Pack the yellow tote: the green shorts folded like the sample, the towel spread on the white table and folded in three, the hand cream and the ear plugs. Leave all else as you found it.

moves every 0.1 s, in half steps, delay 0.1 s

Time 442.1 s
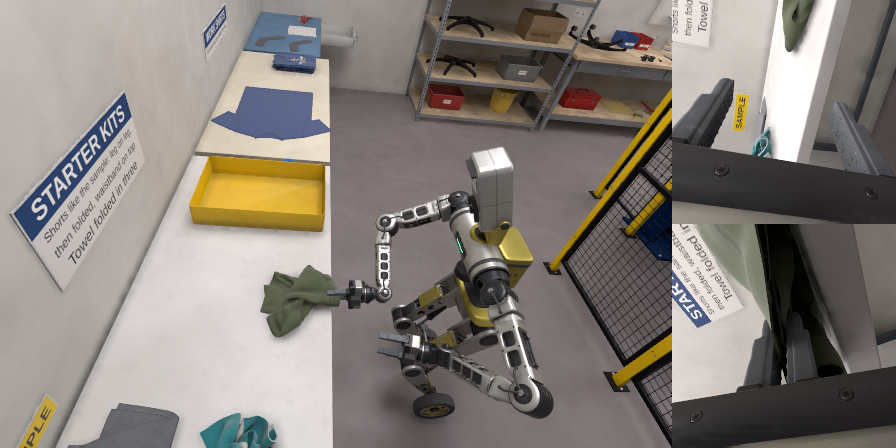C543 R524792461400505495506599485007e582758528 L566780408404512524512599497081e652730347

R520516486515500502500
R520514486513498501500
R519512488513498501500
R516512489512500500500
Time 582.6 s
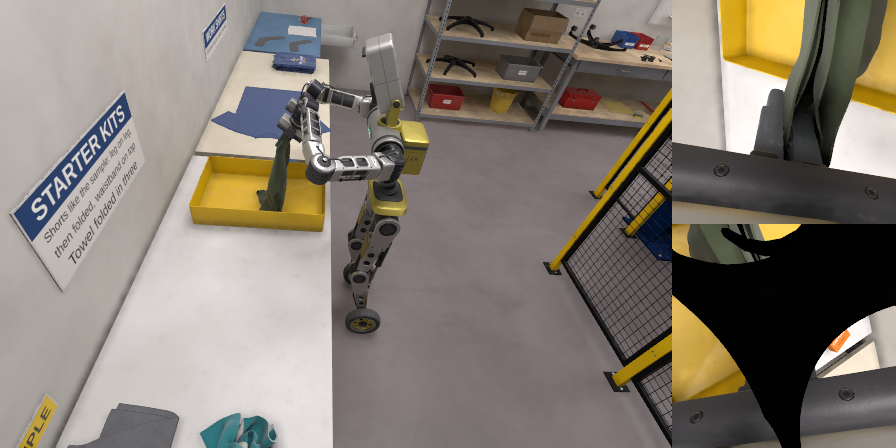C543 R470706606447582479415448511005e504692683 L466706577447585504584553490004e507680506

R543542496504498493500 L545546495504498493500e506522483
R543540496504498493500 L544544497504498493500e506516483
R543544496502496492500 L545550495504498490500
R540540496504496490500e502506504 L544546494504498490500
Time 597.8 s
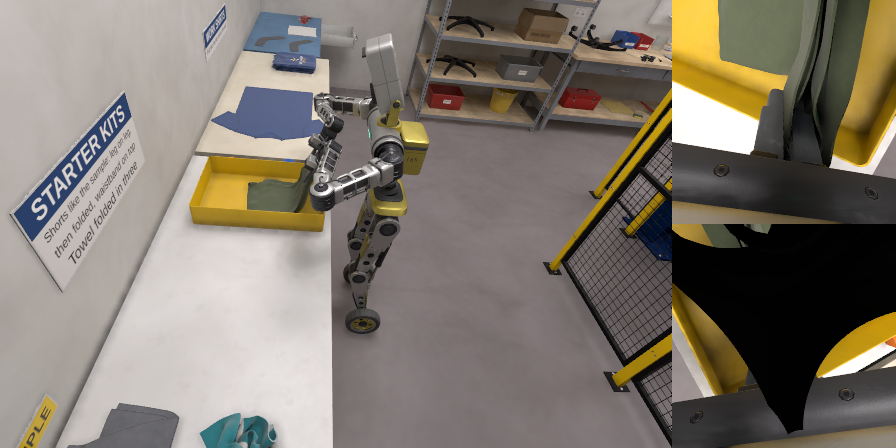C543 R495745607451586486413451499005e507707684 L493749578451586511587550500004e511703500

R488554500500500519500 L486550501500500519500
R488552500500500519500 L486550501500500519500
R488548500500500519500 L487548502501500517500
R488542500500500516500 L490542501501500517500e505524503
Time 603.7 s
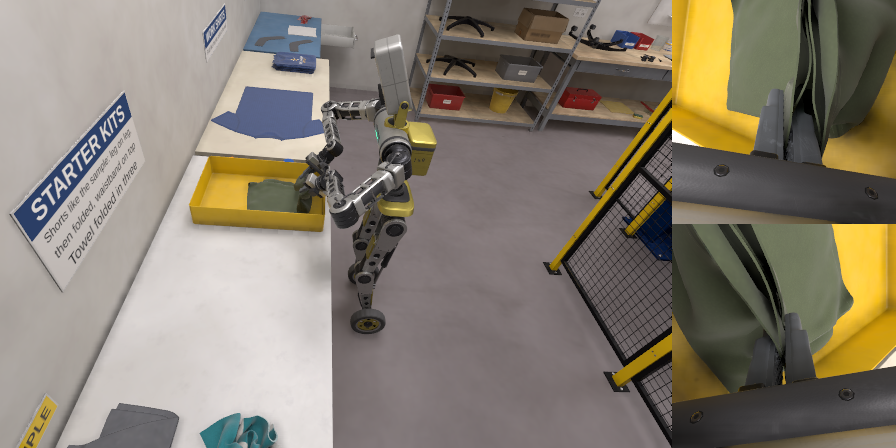C543 R488764606435575486424435500005e519714685 L490762580440569541576566500004e531708488

R477500500 L477500500 B487500500
R474500500 L474500500e491486504 B487500500
R472500499 L474500500 B486500500
R469500500 L471498498 B486500500
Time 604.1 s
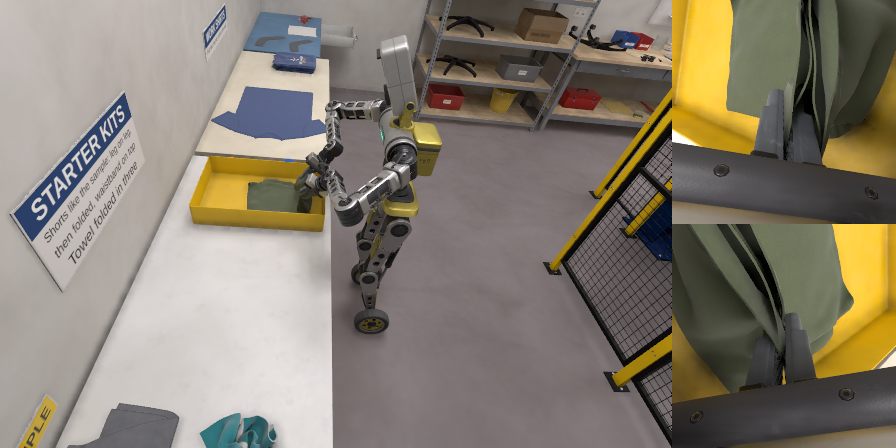C543 R488764606435575486424435500005e524713685 L490762580440569541575566501004e535706489

R469500500 L471500498 B485500500
R469498500 L469498500 B485500500
R469498500 L468498502 B484500500
R469500500 L467498501 B484500500
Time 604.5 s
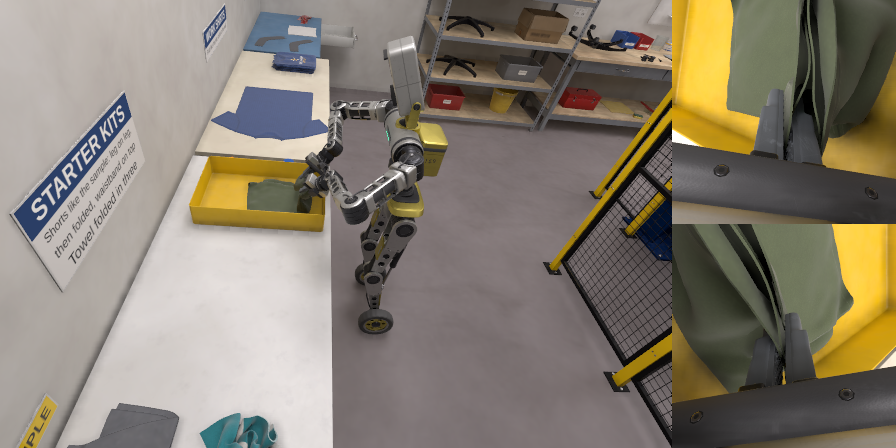C543 R488764606435575486424435500005e530712685 L490762580440569541576566500004e540705490

R467500501 L468500499 B484500500
R465500500 L468500499 B483500500
R465500500 L465500500 B483500499
R467500501 L465498500 B483500499
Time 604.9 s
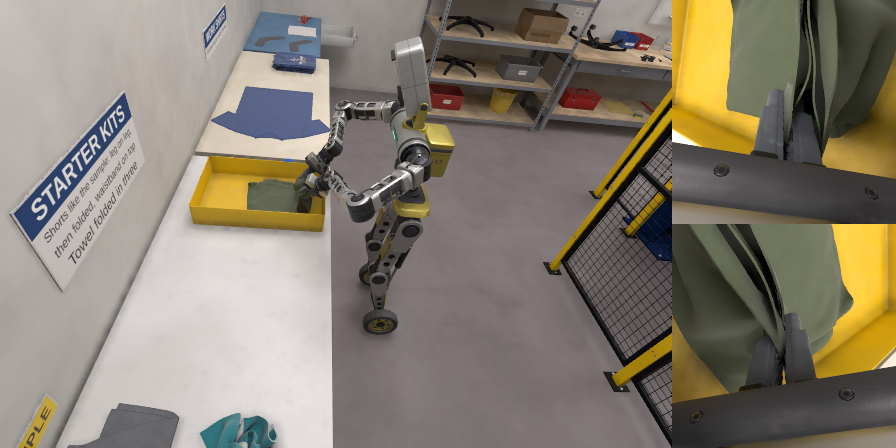C543 R488764606435575486424435500005e537712684 L490762580440569541576566500004e545703492

R467498501 L465500500 B483500500
R465500500e493490493 L465500500 B482500500
R465500500e492490490 L465500500 B482500500
R464500501e494492491 L465498500 B482500500
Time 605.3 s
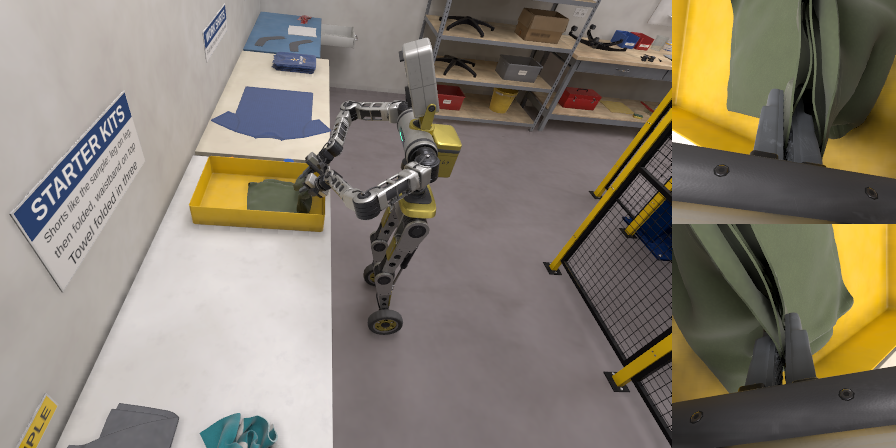C543 R488764606435575486424434500005e543710682 L489762580440569541576566500004e550702495

R464500501 L465500500 B482500500
R465498500 L465500500 B482500500
R467498501 L465500500 B483500500
R467498501 L467498501 B483500500
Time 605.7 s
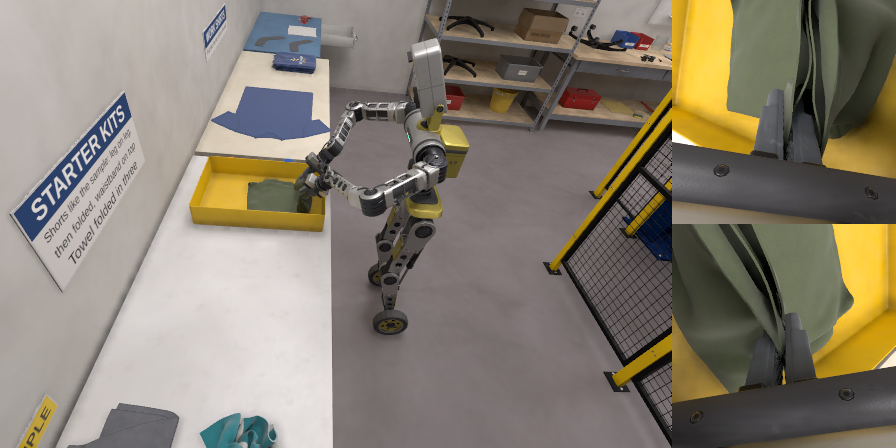C543 R488764606435575486424435500005e549709680 L489762580440569541576566500004e555701498

R465500500 L467500501e488488516 B483500500
R468500499 L468500499e488488516 B483500500
R467500501 L468498499e488488516 B484500500
R468500502 L468500499 B484500500
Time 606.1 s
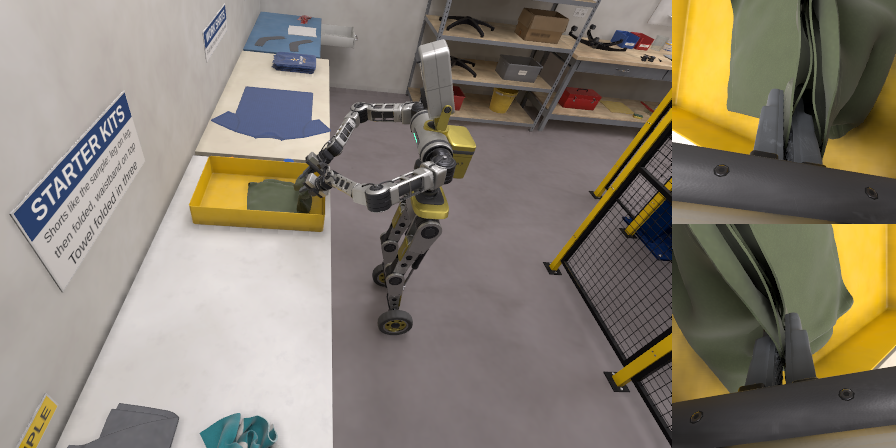C543 R488764606435575486425434500005e555709677 L490762580440569541576566500004e560698502

R469500500 L468500499 B484500500
R469500500 L469498500 B485500500
R471500501 L471498501 B486500500
R471500501 L472500499 B486500500
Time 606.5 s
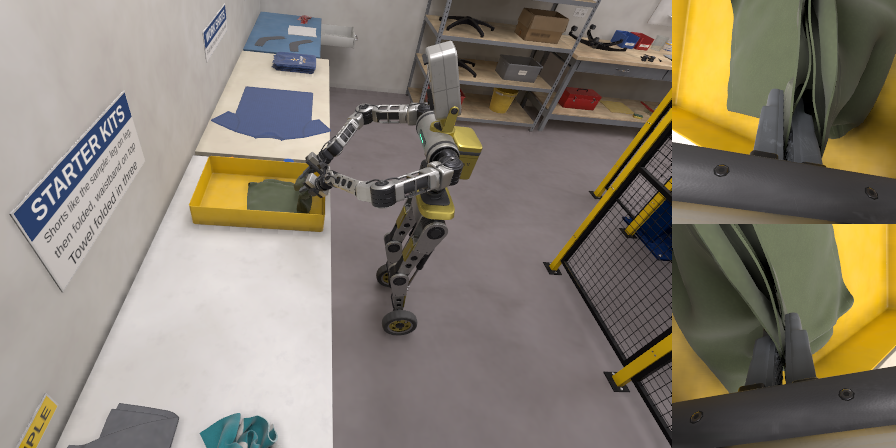C543 R488764606435575486424434500005e560709674 L489762580440569541576566500004e564697506

R472500499 L472500499 B486500500
R475498499 L475498499 B487500500
R477498500 L475498499 B488500500
R476500501e493492484 L475500499 B488500500
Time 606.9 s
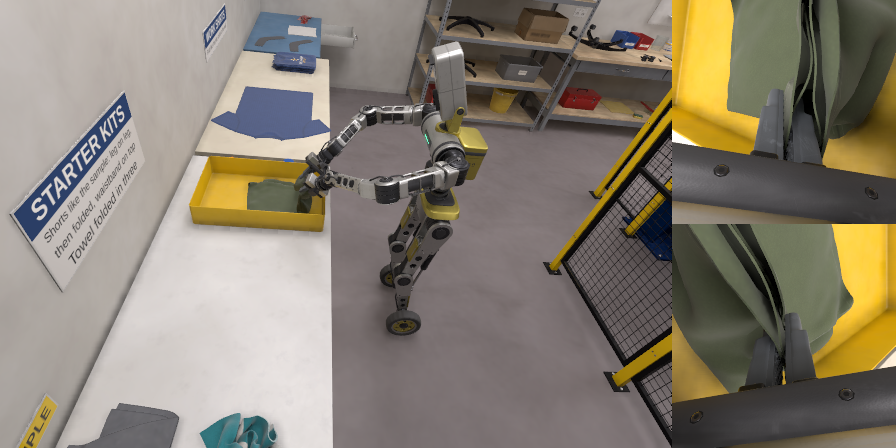C543 R488764606435575486425434500005e565709671 L489762580440569541576566500004e568696509

R478500501 L478500501 B489500500
R481500500 L481500500 B490500500
R481502500 L481502500 B491500500
R483500501 L483500501 B491500500
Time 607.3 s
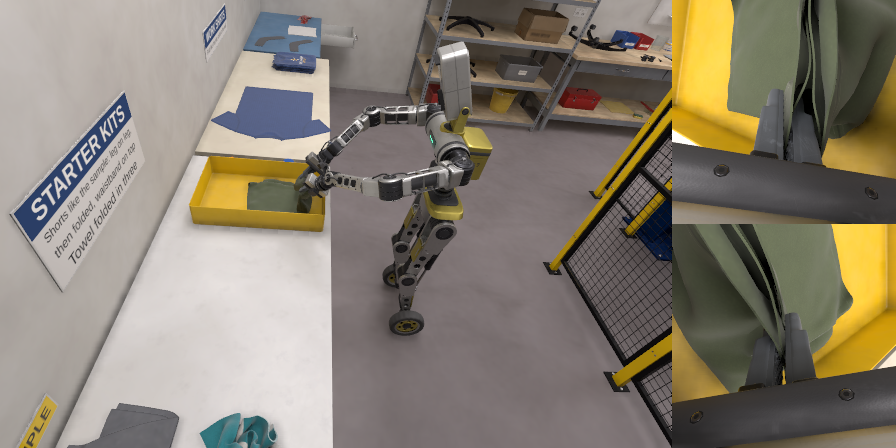C543 R488764606435575486425434500005e568708668 L489762580440569541576565500004e571696513

R486500501 L486498501 B492500500
R487498499 L487498499 B493500500
R488500500 L488500500 B494500500
R490500501 L488500500e496498510 B495500500
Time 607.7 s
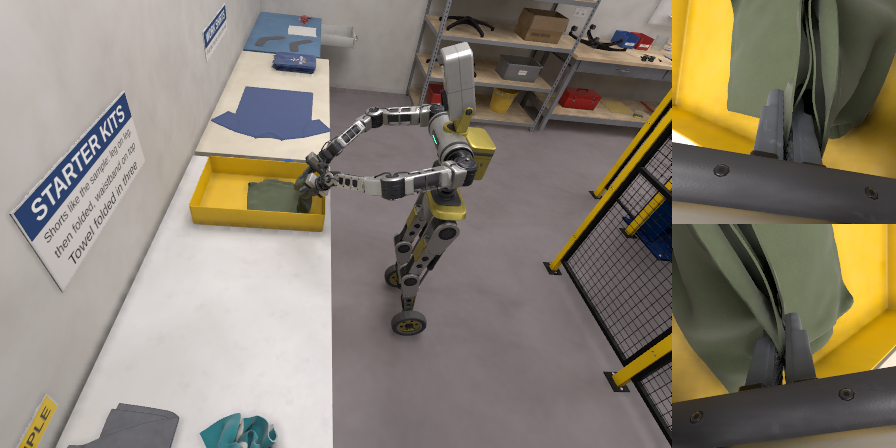C543 R488764606435575486425434500005e571708666 L490762580440569541576565500004e573696515

R493500500 L491500499e498498508 B496500500
R494500499 L492498498e496500507 B497500500
R496502500 L496502500e502502501 B497500500
Le498502503
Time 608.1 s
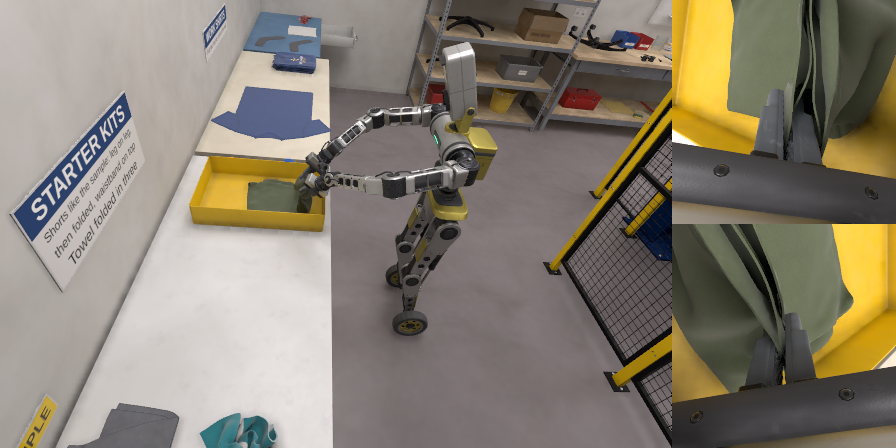C543 R488764606435575486425434500005e572708665 L489762580440569541576566500004e574696516

R499500502
hold
hold
hold
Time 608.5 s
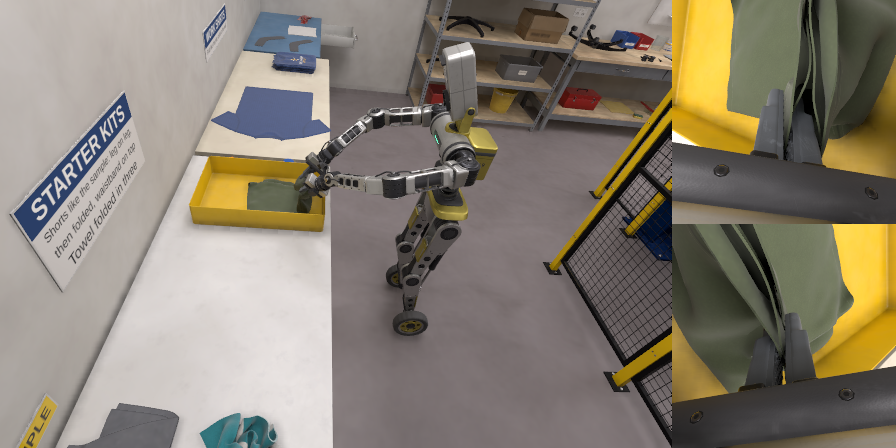C543 R488764606435575486425434500005e572708665 L489762580440569541576566500004e574696516

hold
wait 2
R509498501500500504500 L508496498499496506500
R520494503501500510500 L517494499498494511500
R527490502501500514500 L522494502498494511500e509502477
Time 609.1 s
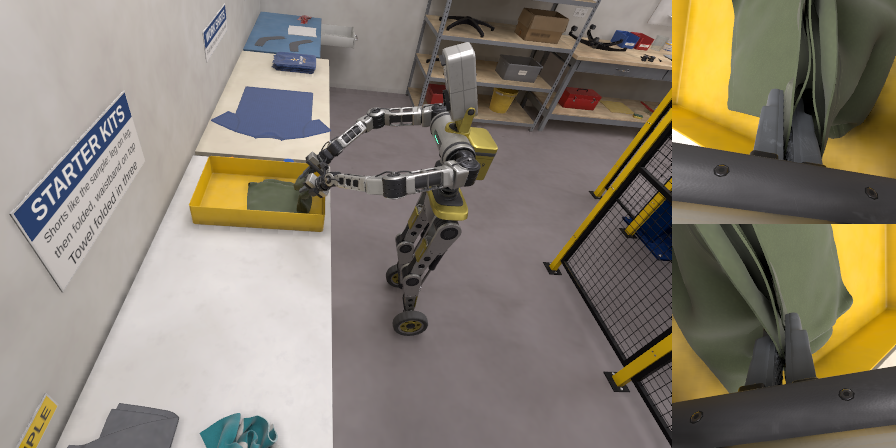C543 R489764606433573486426433500005e573708668 L491762580438567539574568501004e575695515

R526490500501500514500 L522494499499494513500e511514474
R526492500501500514500 L523494500498494515500e515524472
R528492501500500516500 L523492500498494515500e517536473
R531490503500500516500 L525490501500492516500e514534478
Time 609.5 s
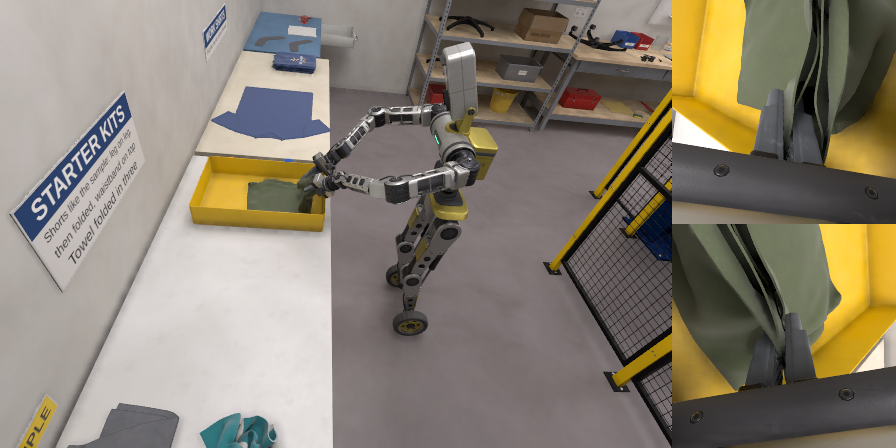C543 R495762607426566486434425500005e575710674 L496761580430562535567574503004e578700509

R534492502501500517500 L526494500498492518500e515534479
R534490502501500517500 L527494498496492518500
R535490500500500519500 L529492499496492518500
R536492499500500519500 L532492498497492520500
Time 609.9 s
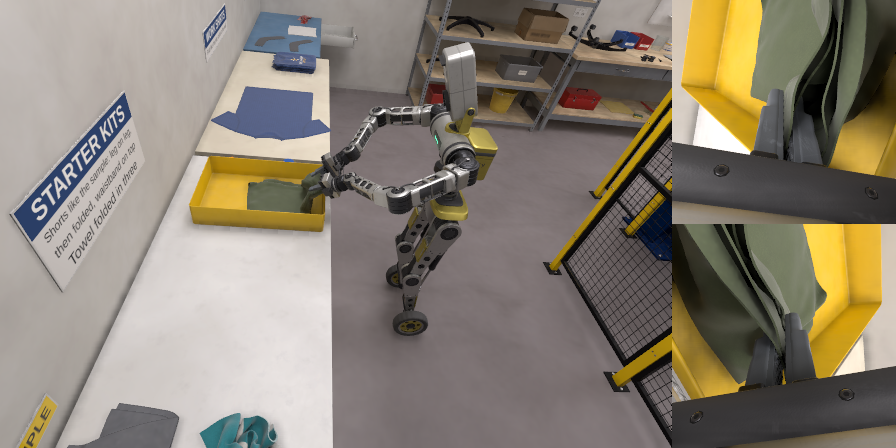C543 R502760607418556486444417500005e578713679 L501759580420553530557582505004e581707505

R536494499500500519500 L532494498497492520500
R539496498500500519500 L531498495495492520500
R538500500501500522500 L533504497495492520500
R538504500501500522500 L534508498495492520500
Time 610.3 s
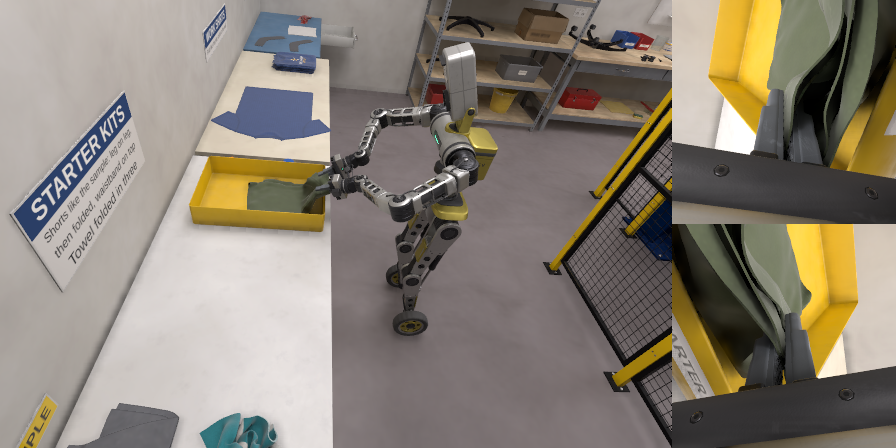C543 R510759607411544486456410500005e582718682 L508758579412542523544590505004e584713504

R540510499501500522500 L534512498495492520500
R540512499499500521500e517526503 L534514498495494520500
R542514500500500519500e515524502 L536516499495494520500
R543512498501500517500 L537516497494492517500
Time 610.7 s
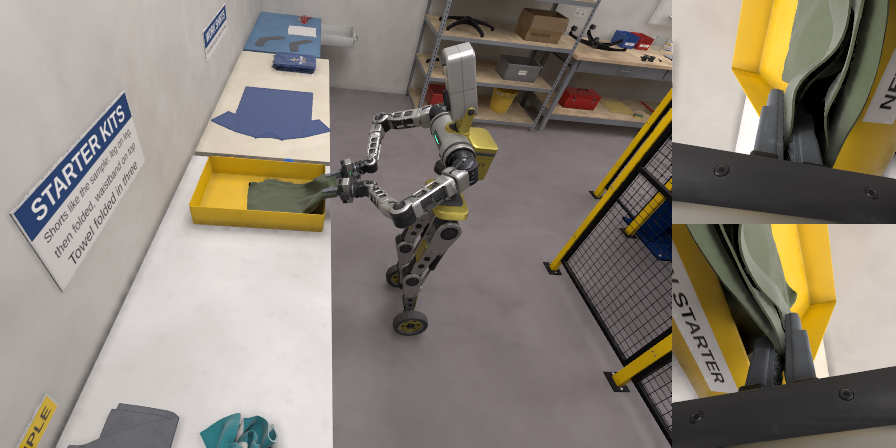C543 R519761607406530486470405500005e585724683 L516761579406529517530595503004e587721505

R543512498500500516500 L539516498493494515500
R546508498499500513500 L543512498494496513500e507520507
R552508499501500510500 L548512499496496510500
R554508500499500509500 L550508498498498508500
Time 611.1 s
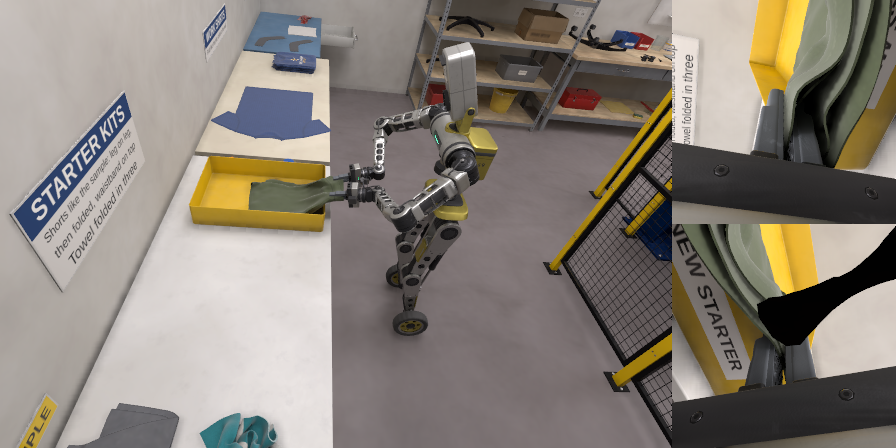C543 R529763607403520486480402500005e589729683 L524764579403520512520598500004e589726506

R554510500500500507500 L552508499499500506500
R552510499500500507500e513516498 L550508498500500507500
R546508498500498507500 L545508499500498507500
R534506498500498507500 L533506499501500505500
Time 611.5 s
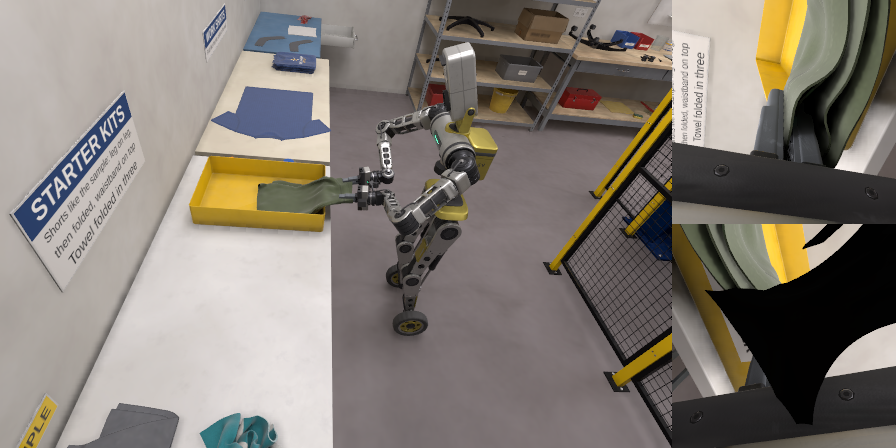C543 R540765607402515486485401500005e592733683 L535765578402515511515599500004e593730506

R522508499 L522508502500500504500
R507508500500500504500 L507508500500500504500
R496506500501500505500 L496506500500500504500
R486506501501500505500 L482506498500500504500
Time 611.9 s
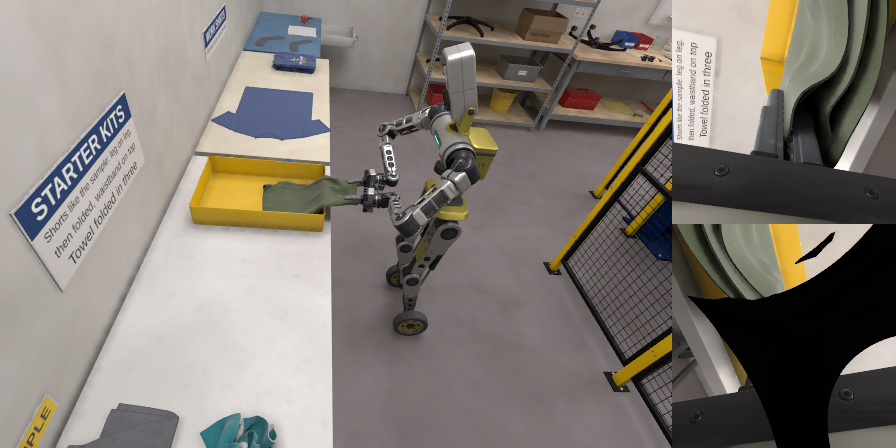C543 R543766607402511486489401500005e593735682 L539767579401512511512599500004e594732506

R477506500 L474504500500500504500
R467506501500500504500 L467504501500500504500e489494510
R464506501 L464504501500500504500e488494512
R461504502 L462506500e489494510
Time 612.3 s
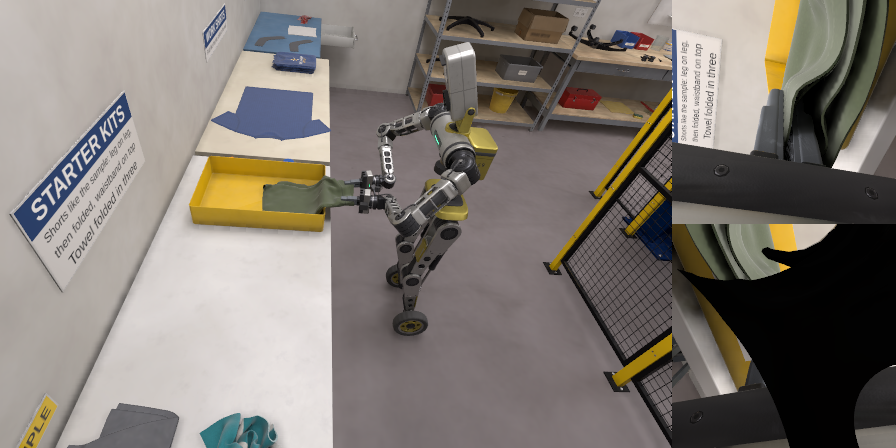C543 R538768607401508486492400500005e592735681 L533768579401508511508600500004e592732508

R462502500499500502500 L464504501501500503500
R477502500 L477500500
R493502500
L500500500
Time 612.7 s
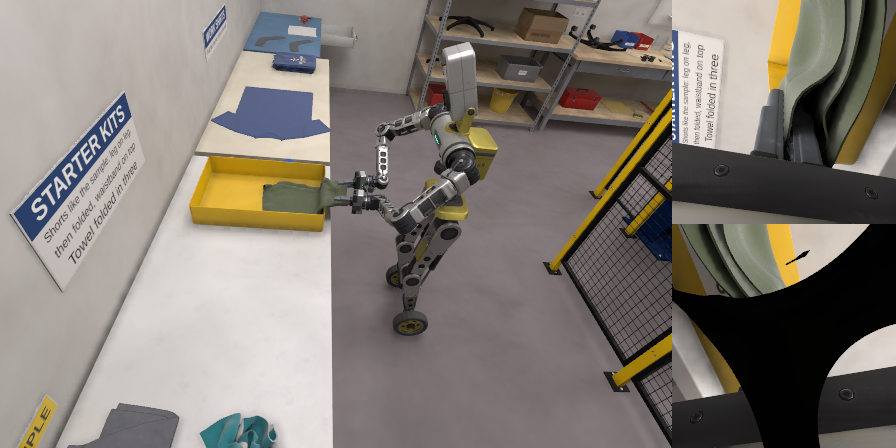C543 R532769607401507486493400500005e591734680 L527769579401507511507600500004e591731509

hold
hold
hold
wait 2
R500498500502500501515
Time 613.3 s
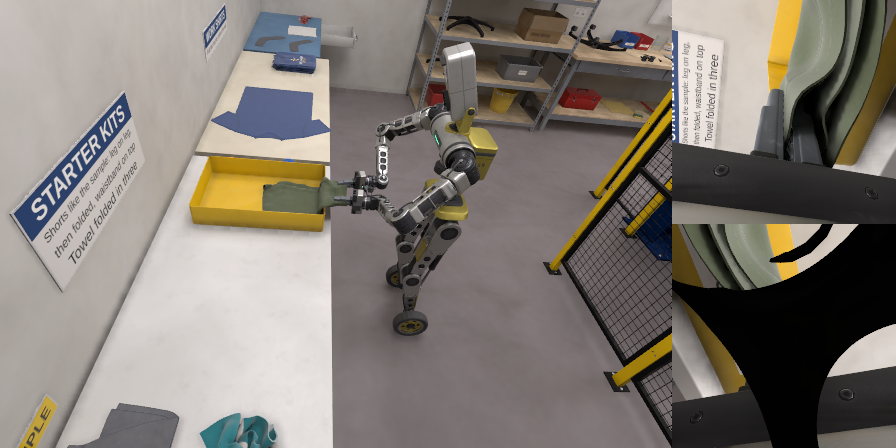C543 R532769607401507486493400500005e591734680 L527769579401507511507600500004e591731510

R500494500500500500531
R501492498
hold
R506498501
